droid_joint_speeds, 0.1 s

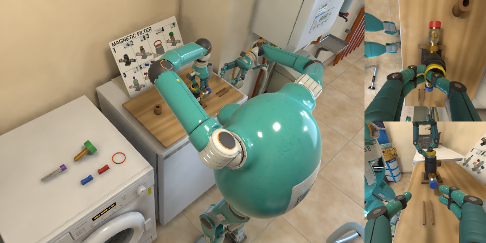R joints 24 70 -20 88 142 -77 0, 405 -282 118, 1 94 -34, 100 -1 0, 54, tips 0 -36 146, 12 35 147, -12 35 147. L joints 113 25 -90 85 -71 77 80, 416 -73 155, 1 0 -100, 100 1 1, 0, tips 0 8 144, 12 -6 146, -12 -6 145. Torso joints 486. Base. Camera -291 711 1116, 47 -46 -75, -66 -75 4

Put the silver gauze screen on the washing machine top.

[0.00, 0.00, 0.00, 0.00, 0.00, 0.00, 0.00, 0.56, 0.000, 0.000, 0.000, 0.000, 0.000, 0.000, 0.000, 0.000, 0.000, 0.00, 0.00, 0.01, -0.02, 0.01, 0.01, -0.02, 1.00, 0.000, 0.000, 0.000, 0.000, 0.000, 0.000, 0.000, 0.000, 0.000, 0.000, 0.000, 0.000, 0.00]
